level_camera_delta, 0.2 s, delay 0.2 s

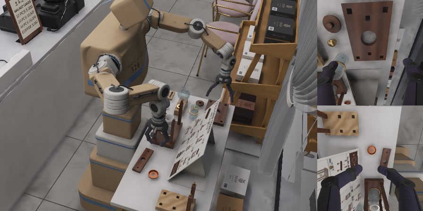R 55 1208 1116, 0 100 1, -94 0 34, 30, tips 0 -23 146, 0 23 147. L 432 1344 1623, -8 97 -24, 95 1 -30, 126, tips 0 74 146, 0 -74 146. Base. Camera 1483, 3 66 75, 100 -5 0

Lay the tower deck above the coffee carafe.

R498497506499500500501t500501500i500500500 L498499506499500500500i500500500
